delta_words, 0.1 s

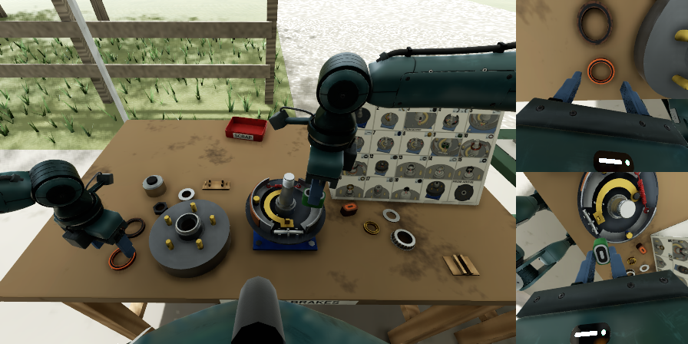R 109 331 288, 0 100 0, 26 0 96, 26. L -324 479 253, 0 100 0, 97 0 -26, 72. Base. Head 0 44. Camera 1337, 0 70 72, 100 0 0

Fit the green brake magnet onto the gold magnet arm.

R left 23 away 2 ccw 9 tipleft 1 close 11 L right 0 B500500500
